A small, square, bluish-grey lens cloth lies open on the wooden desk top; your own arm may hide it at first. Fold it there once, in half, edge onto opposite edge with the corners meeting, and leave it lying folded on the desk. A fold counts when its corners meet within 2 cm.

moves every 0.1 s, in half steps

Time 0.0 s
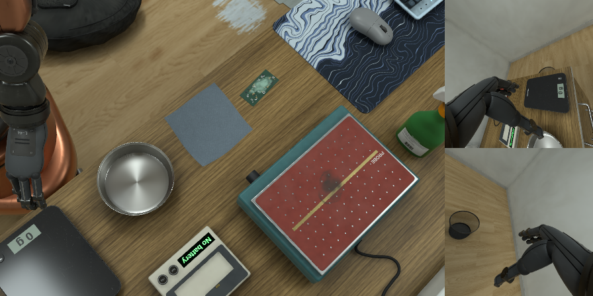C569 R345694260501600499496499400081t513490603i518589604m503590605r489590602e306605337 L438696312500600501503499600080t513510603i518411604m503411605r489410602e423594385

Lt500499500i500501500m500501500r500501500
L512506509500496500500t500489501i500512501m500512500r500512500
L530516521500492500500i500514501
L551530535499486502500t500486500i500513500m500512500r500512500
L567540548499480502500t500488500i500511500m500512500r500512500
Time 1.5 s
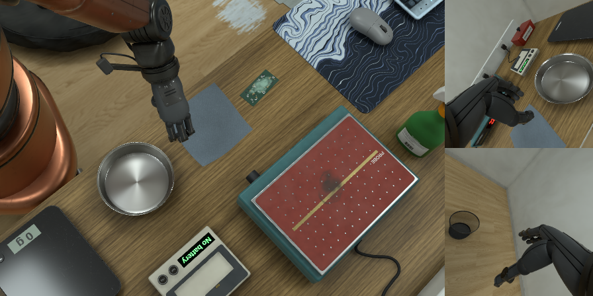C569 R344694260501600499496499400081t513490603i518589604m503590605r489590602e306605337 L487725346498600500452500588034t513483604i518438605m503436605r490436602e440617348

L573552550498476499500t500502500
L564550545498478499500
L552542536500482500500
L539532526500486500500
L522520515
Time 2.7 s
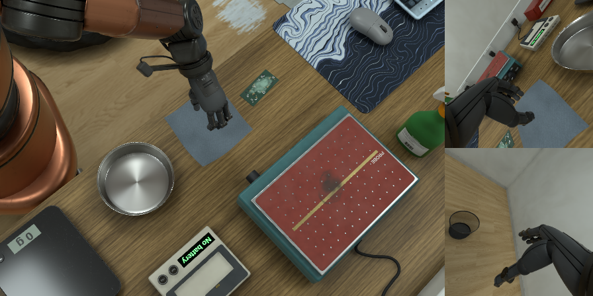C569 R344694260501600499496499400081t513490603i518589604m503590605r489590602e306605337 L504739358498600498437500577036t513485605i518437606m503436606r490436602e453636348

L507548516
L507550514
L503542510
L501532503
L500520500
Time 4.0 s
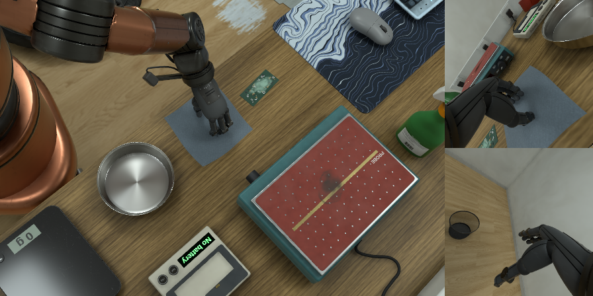C569 R344694260501600499496499400081t513490603i518589604m503590605r489590602e306605337 L506753361498600498437500577036t513485604i518437606m504437605r490436602e458648349

Lt500499500
hold
Lt500495500i500506500m500504500r500505500
L497506503
L496506505i500506500m500505500r500505500
L495506507t500495500i500507499m500504500r500505500
L495506507t500496500i500507500m500504500r500505500
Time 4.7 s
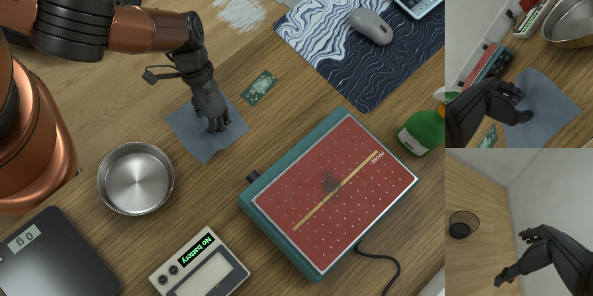C569 R344694260501600499496499400081t513490603i518589604m503590605r489590602e306605337 L505753361498600498437500577026t513481604i518443606m504442605r490442602e458648349

L493506506t500496500m500504500r500505500
L493506506t500496500i500505500m500504500r500505500
L495506507t500496500i500506499m500504500r500505500
L494506509t500496500i500506499m500504500r500505500
L494506509t500497500i500505500m500504500r500505500
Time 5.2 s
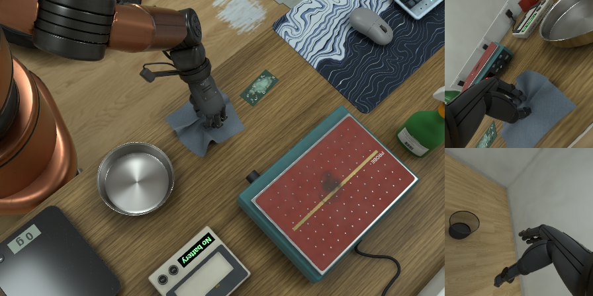C569 R344694260501600499496499400081t513490603i518589604m503590605r489590602e306605337 L504753363498600498437500577013t513475604i518451605m504447605r490449602e459648350

L495506507t500497500i500504500m500504500r500506500
L495506507t500498500i500504500m500504500r500506500
L493506508t500497501i500505500m500504501r500506500
Lt500498501i500504500m500504501r500506500
L496506505t500497501i500505499m500504501r500505500
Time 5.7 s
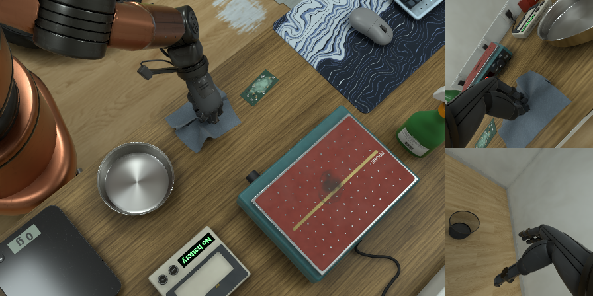C569 R344694260501600499496499400081t513490603i518589604m503590605r489590602e306605337 L503753364499600498437501577001t513469604i518457606m504454605r489458603e459648350

Lt500495500i500505498m500505500
Lt500494500m500505500
Lt500498499i499503499m500506499
Lt501493498i499504499m500502499
Lt501486495i499508497m500503498
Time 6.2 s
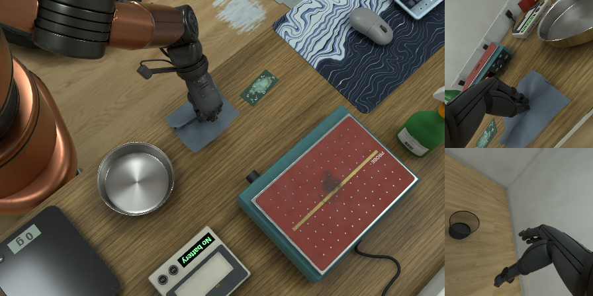C569 R344694260501600499496499400081t513490603i518589604m503590605r489590602e306605337 L503752364499600498437501577000t512469606i518457606m504459606r489461603e459648350

Lt502480492i499511495m500504497
Lt502479492i498512495m500506497
hold
hold
hold
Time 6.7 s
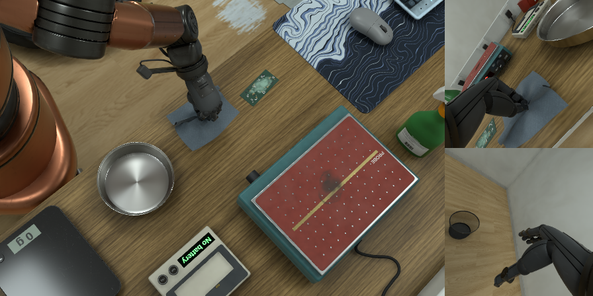C569 R344694260501600499496499400081t513490603i518589604m503590605r489590602e306605337 L502752364498600498437500577000t510466605i514458605m502458605r489461603e459648350

hold
hold
L501496503502498501500
L502484501505498504500
L503472499507500505500
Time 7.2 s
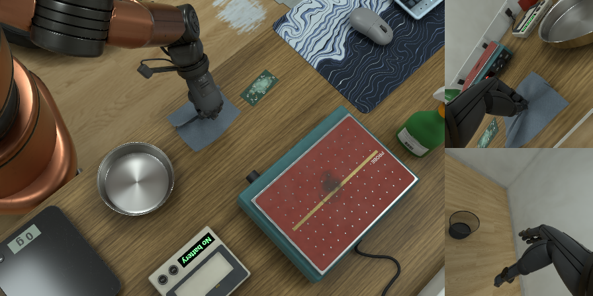C569 R345694260500600499496499400081t513490603i518589604m503590605r489590602e306605337 L503750364497600500436497577000t510465604i514458605m503461604r489461603e458646350

L503466497509500506500
L501476498507500505500
hold
hold
hold
hold
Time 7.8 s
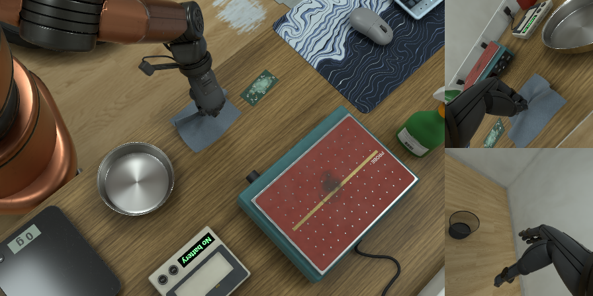C569 R344694260500600499496499400081t513490603i518589604m503590605r489590602e306605337 L503747364494600504436493577000t510465605i514458605m503461604r489461603e456642349

L499502502498500499500t504487495i502508497m501499500r499496501
L499506502496500499500t502509502i503491503m499482504r498481504
L497508503496500499500t501535502i502468503m499461503r497460502
L497510501497500497500t500543500i501456500m499461501r500460499
L499512502497500497500t501535497m501474498r502471496
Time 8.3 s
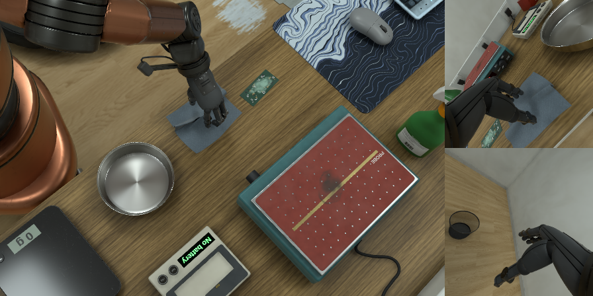C569 R344694260501600499496499400081t513490603i518589604m503590605r489590602e306605337 L502749364496600502436496577060t512497606i517424608m502423608r487422605e457643349

L499512502495500496500i501481496m502485497
L499512502m501492498r502493498
L497514501496500499500
L499512502i500497499
L500510500t500501500r500499500
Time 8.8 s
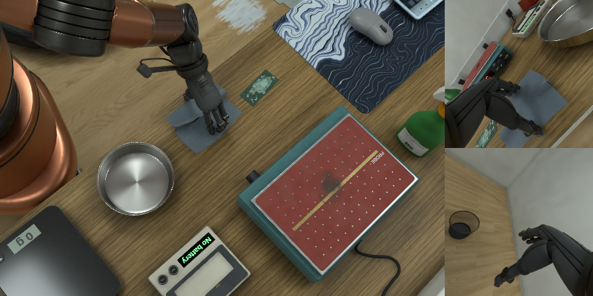C569 R344694260500600499496499400081t513490603i518589604m503590605r489590602e306605337 L502752365498600499436500577080t513508603i518416606m503413605r490412602e459647350

L500508500
L500506500
L501506498499500497500
L501506496
L502504494m500499500
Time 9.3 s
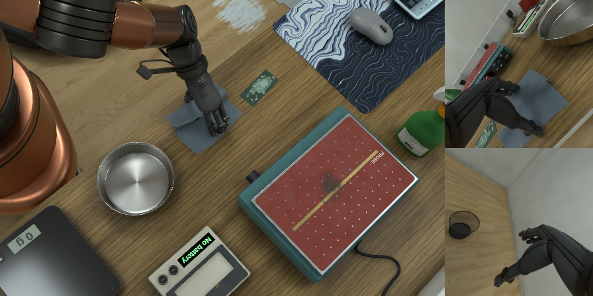C569 R344694260501600499496499400081t513490603i518589604m503590605r489590602e306605337 L503753364500600498436502577080t513509603i518415606m503413605r490412602e459648350

L502504494
L505504493
L504504495
L504504495m500499501
L502504494t500499500
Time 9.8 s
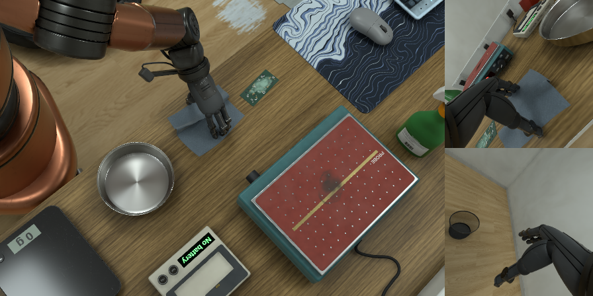C569 R344694260501600499496499400081t513490603i518589604m503590605r489590602e306605337 L504753363500600498436502577080t513509603i518414605m503412605r490412602e459648350

L503504493
L505504493
L504504495
L501504496
L502504494
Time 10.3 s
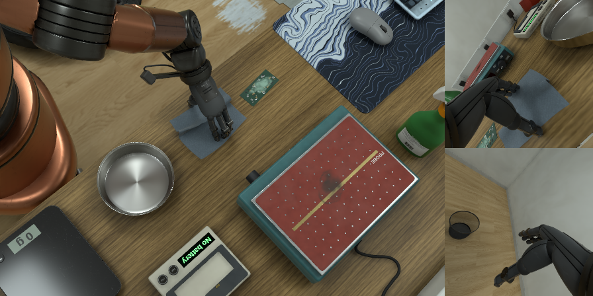C569 R344694260501600499496499400081t513490603i518589604m503590605r489590602e306605337 L505753362500600497436502577080t513508603i518414605m503412605r490412602e459648350

L504506495
L504506495
L504506495
L504506495
L502506494
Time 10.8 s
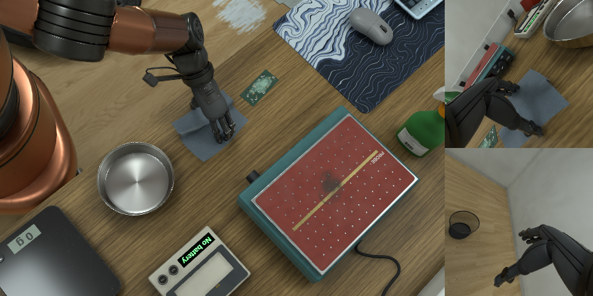C569 R344694260501600499496499400081t513490603i518589604m503590605r489590602e306605337 L506753361500600497436502577080t513509603i518414605m503412605r490412602e459648349

L502506494
L502506494
L501506496
L501504498
L501500498m500500501
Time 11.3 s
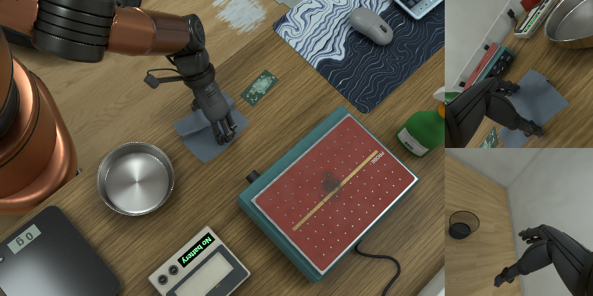C569 R344694260501600499496499400081t513490603i518589604m503590605r489590602e306605337 L507753360500600497436502577080t513509603i518414605m503412605r490412602e459648349

L501496498503500503500
L501486498m500501500
L500478500
L497482501
hold
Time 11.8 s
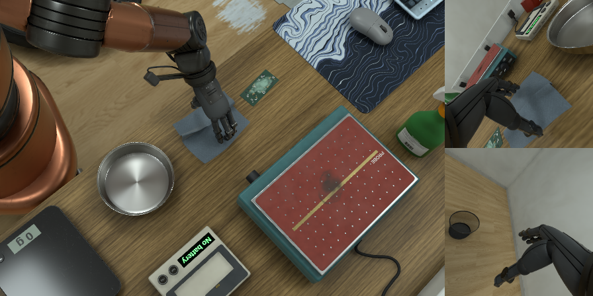C569 R344694260501600499496499400081t513490603i518589604m503590605r489590602e306605337 L506750360499600499436500577080t513509603i518414605m503413606r490412602e457645349

hold
hold
L501500503498500499500t500484501i500510500m500511500r500512500
hold
L502500505498500499500t500486501i500510500m500511500r500511500
L502500505t500495500i500509499m500512499r500511500
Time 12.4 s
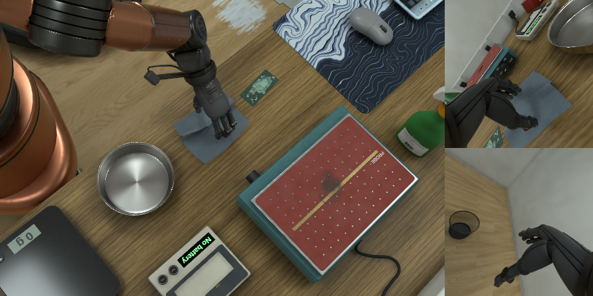C569 R344694260501600499496499400081t513490603i518589604m503590605r489590602e306605337 L507750360499600498436501577057t513494605i518424606m503423606r490423602e458646350

L503500508499500497500t500494500i500509500m500510500r500510500
L504500506t500490500i500503500m500501500r500505500
L504500506498500499500t500496500i500503500m500502500r500503500
L502502505498500499500t500492499i500505499m500503499
L502504507498500499500t500502500i500502500m500503500
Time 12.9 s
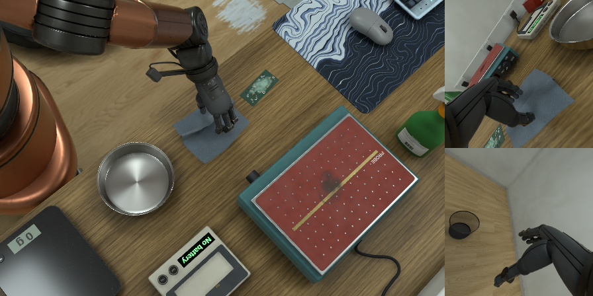C569 R344694260501600499496499400081t513490603i518589604m503590605r489590602e306605337 L508750362500600496436503577040t513486605i518433605m503432605r490432602e459647351

L502504505
L501504503
L499506502
L499508502
L500508500
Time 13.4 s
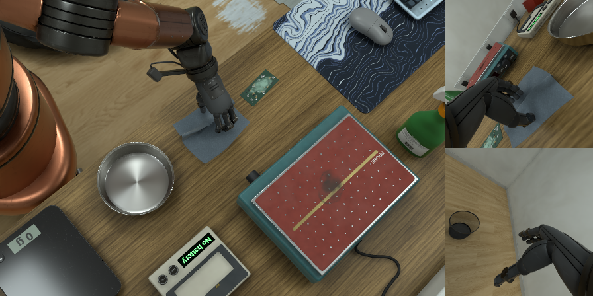C569 R344694260501600499496499400081t513490603i518589604m503590605r489590602e306605337 L508752362500600496436503577042t512488605i518433606m503433605r490433602e460648351

L502508501
L502510501
hold
hold
hold
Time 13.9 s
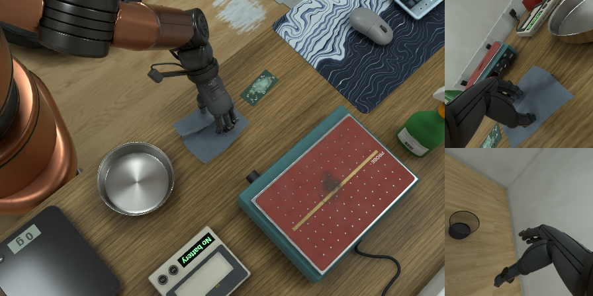C569 R344694260501600499496499400081t513490603i518589604m503590605r489590602e306605337 L508752362500600496436503577043t513489605i518433606m503433605r490433602e460649351

L497508501502500501500t499513500i500488500m500488500r500488500
L499506502504500501500t499522498i500479499m500480500r500483500
L499506502t499526497m500481500r500484499
Lt500523494r500490499
Lt500506499m500493500r500494500
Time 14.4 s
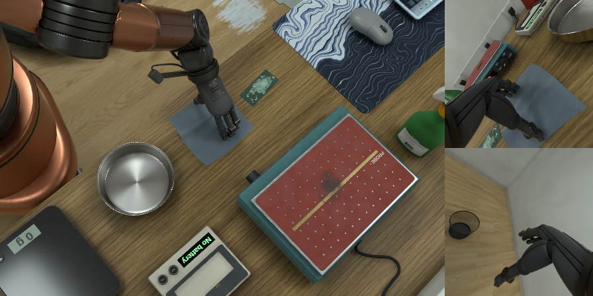C569 R344694260501600499496499400081t513490603i518589604m503590605r489590602e306605337 L508753363500600498436502577080t512516601i518413605m503413605r490414602e460649351

L498504499t500497501m500496499
Lt500493503
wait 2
Lt501496501
Lm500501501
Lt501496501
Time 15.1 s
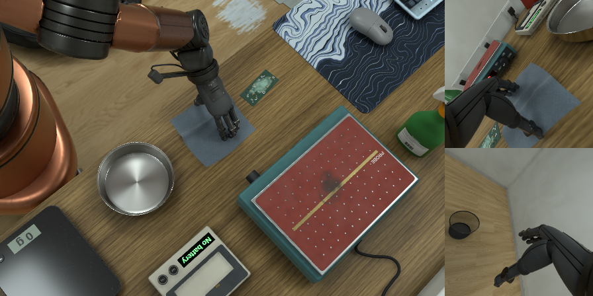C569 R344694260501600499496499400081t513490603i518589604m503590605r489590602e306605337 L508753363499600498436501577080t512510603i518412605m503410605r490412603e460649351

Lm500502501
L500504500
Lm500502501
hold
Lm500503500
Lm500503500
hold
L498504499
hold
L498498499t500497500m500502501
L498492499e498500495
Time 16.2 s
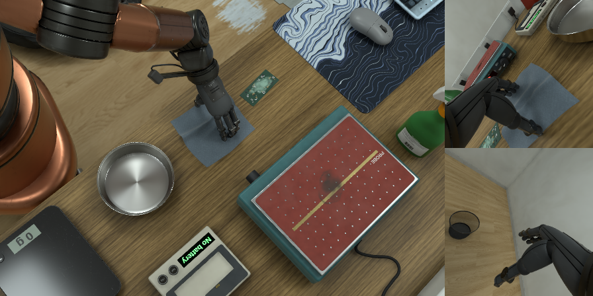C569 R344694260501600499496499400081t513490603i518589604m503590605r489590602e306605337 L508753362500600498436501577080t513508604i518412605m503413605r490412603e459649351

L502482494502500501500
L505474487t500502500m500499500
L507474481503500499500
L507482481
L505490487503500499500t500501500
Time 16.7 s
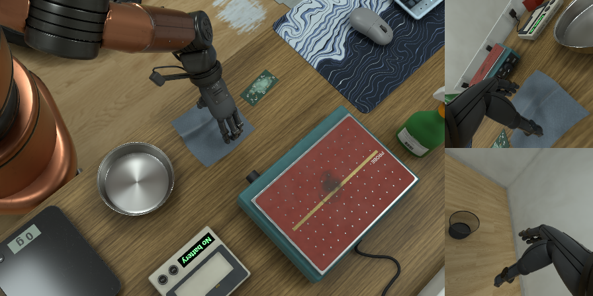C569 R344694260501600499496499400081t513490603i518589604m503590605r489590602e306605337 L510748359500600500436500577080t513508604i518412605m503413606r490412603e457645348

hold
hold
hold
hold
Li499500500m500514498r500507500
Lt500501500i497499500m500537487r500530496
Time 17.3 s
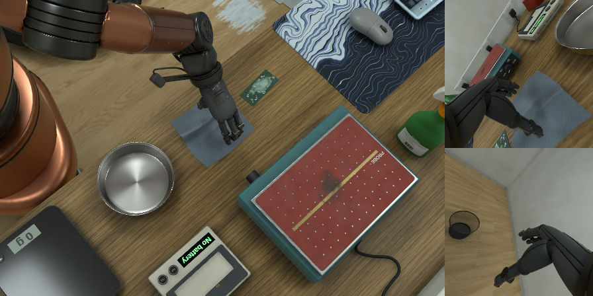C569 R344694260500600499496499400081t513490603i518589604m503590605r489590602e306605337 L510747358500600500436500577079t513509604i517412605m503421605r490416603e457645348

Li496499499m501547467r501551475
Lt500501499i496499499m502534461r502544458
Lt500501500m502515470r502523459
Lr501505476
Lr500500492
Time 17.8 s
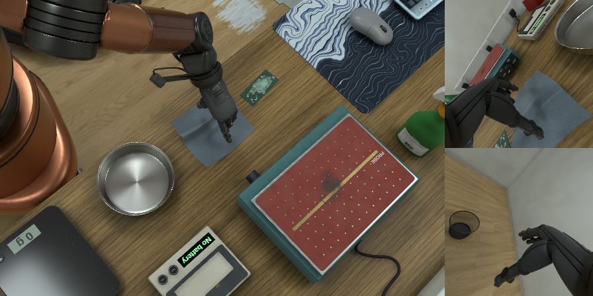C569 R344694260501600499496499400081t513490603i518589604m503590605r489590602e306605337 L510747358500600500436500577059t513511603i513414605m505464563r492466557e457645348

Lm500500499r500500497
Lt500489501i500512500
L500500500t500484501
L500502500t500485501i500511500
Lt500488500i500510500
L500502500t500487500i500512500
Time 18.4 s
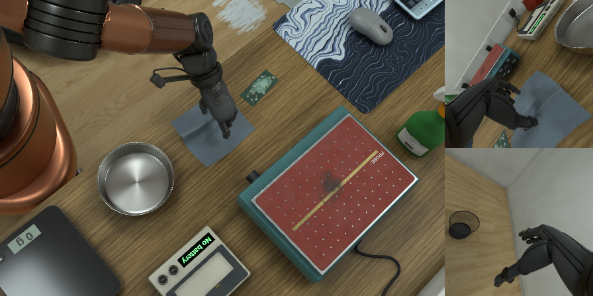C569 R344694260500600499496499400081t513490603i518589604m503590605r489590602e306605337 L510748358500600500436500577035t513494605i513428605m505464563r492466555e457645348

Lt500488500i500512500
L500502500t500490500i500512500
Lt500492500i500505500
L500502500t500492500i500506500
Lt500497499i500506499
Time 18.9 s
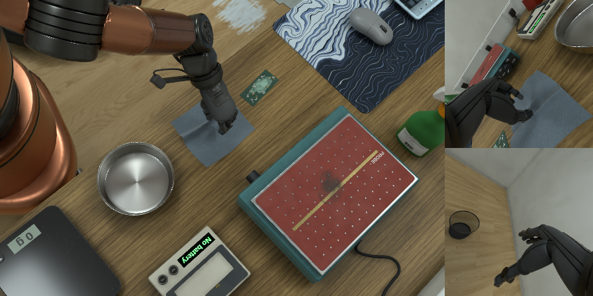C569 R344694260500600499496499400081t513490603i518589604m503590605r489590602e306605337 L510748358500600500436500577013t513479605i513443606m505464563r492466555e457645348

L501502498t501489497i502516496m500500498r500500498
Lt500496499i501505499m500500499r500500499
L500502500t501490497i502508497m500500498r500500498
Lt499503501i499492502m500500501r500500501
L500502500
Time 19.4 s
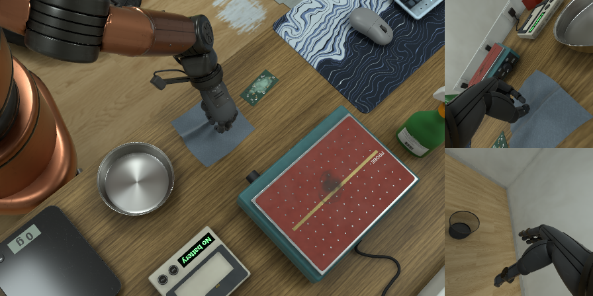C569 R344694260500600499496499400081t513490603i518589604m503590605r489590602e306605337 L510749358500600500436500577000t514470602i514453603m505464561r492466554e457646348

Lt499506502
L500502500r500500501
L500502500
L500502500
hold
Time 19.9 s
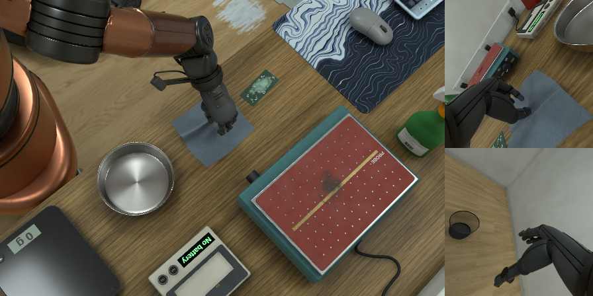C569 R344694260501600499496499400081t513490603i518589604m503590605r489590602e306605337 L510750358500600500436500577008t512476604i513446605m505464562r492466555e457646348

L500502500
hold
L500504500
L500508500
L500510500
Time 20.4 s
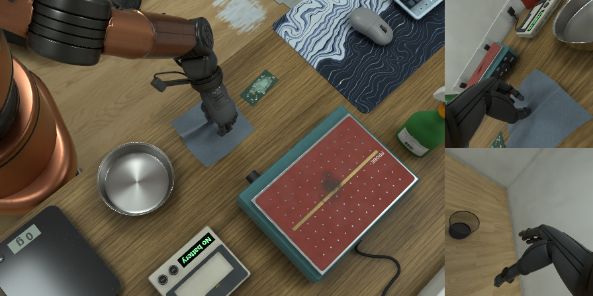C569 R344694260501600499496499400081t513490603i518589604m503590605r489590602e306605337 L510751358500600500436500577008t512476604i513446605m505464562r492466556e457648348

L502510501
L500508500
L500508500
L500506500
hold
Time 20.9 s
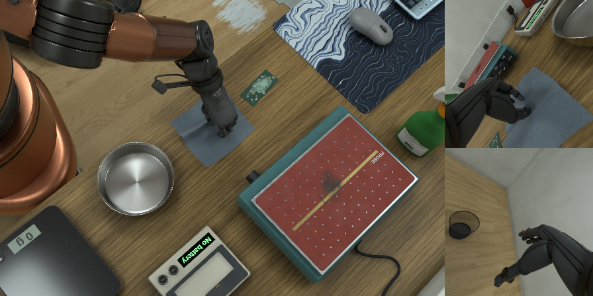C569 R344694260501600499496499400081t513490603i518589604m503590605r489590602e306605337 L510753358500600500436500577008t513476604i513446605m505464562r492466556e458649348

hold
Lt500495500i500504500
L497504501
Li500505500
Lt500495500i500505500
Li500505500
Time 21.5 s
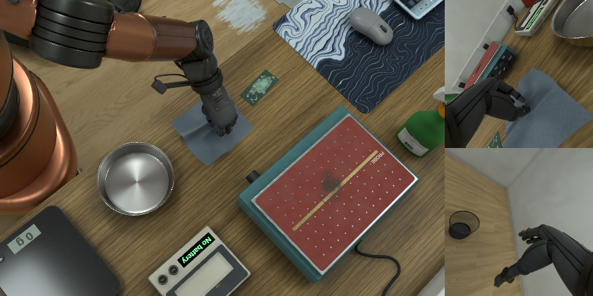C569 R344694260501600499496499400081t513490603i518589604m503590605r489590602e306605337 L510753358500600500436500577002t512471604i513450606m505464562r492466556e458649348

Lt500496500i501506500
Lt500495500i501507499
Li501507499
Lt500495500i501506498
L499506502t500494500i501507498
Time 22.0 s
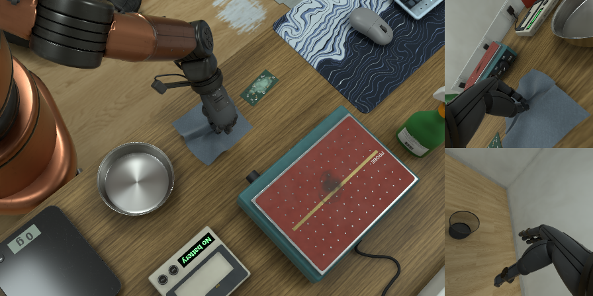C569 R344694260501600499496499400081t513490603i518589604m503590605r489590602e306605337 L510753358500600500436500577000t513467605i514454606m505464562r492466556e458649348

Lt500496499i501505499
Lt501492497i502510497m500500499r500500499
Lt501487495i503516494m500500497r500500497
hold
Lm500500497
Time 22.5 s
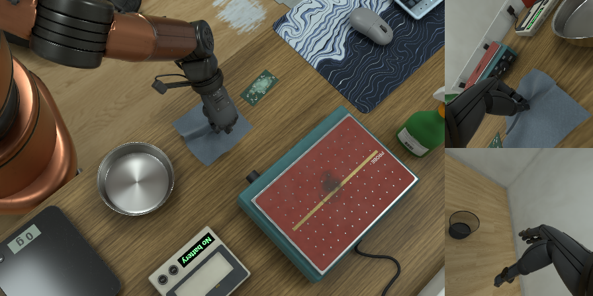C569 R344694260501600499496499400081t513490603i518589604m503590605r489590602e306605337 L511752358500600500436500577000t513467606i514456606m505463560r492466553e458649348

Lm500500497r500500498
Lr500500498
Lm500500497r500500498
Lr500500498
Lm500500497r500500498
Lr500499498
Lr500499498
Lm500499499
Lm500499499r500499499
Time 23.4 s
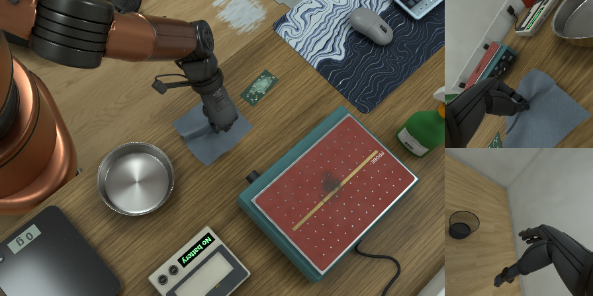C569 R344694260501600499496499400081t513490603i518589604m503590605r489590602e306605337 L511752358500600500436500577000t513467606i514456606m505463554r492465548e458649348

Lm500499499r500499499
hold
Lr500499499
hold
hold
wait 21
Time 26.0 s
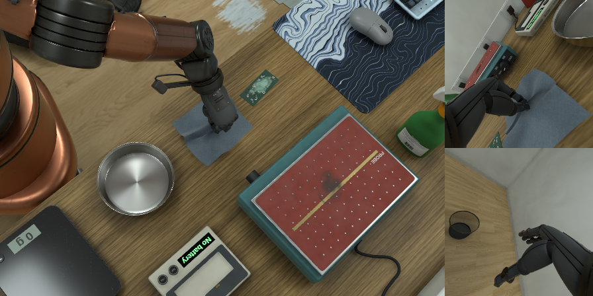C569 R344694260501600499496499400081t513490603i518589604m503590605r489590602e306605337 L511752358500600500436500577000t513467606i514456606m505462553r492464547e458649348

hold
hold
hold
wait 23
L498496499
L498484499
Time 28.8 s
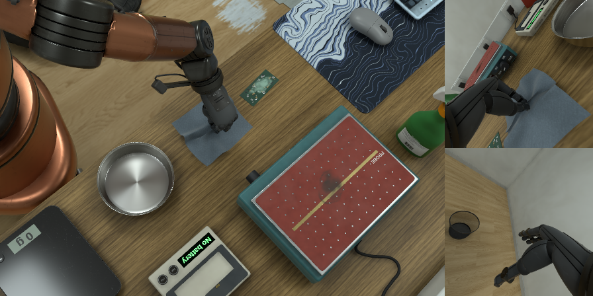C569 R344694260501600499496499400081t513490603i518589604m503590605r489590602e306605337 L510752358500600500436500577000t513467606i514456606m505462553r492464547e458649348

L501476498
L503474499
L503476499
L501480498
L500488500
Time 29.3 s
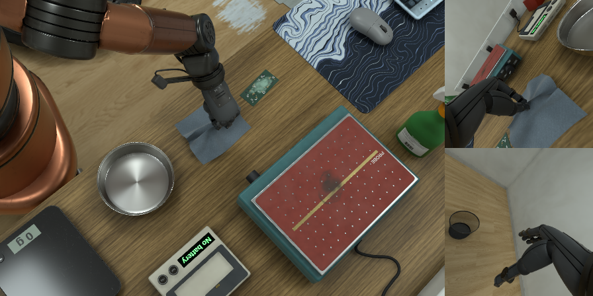C569 R344694260500600499496499400081t513490603i518589604m503590605r489590602e306605337 L511746357500600500436500577000t513467606i514456606m505462553r492464547e456644348

hold
L500498500
hold
hold
hold
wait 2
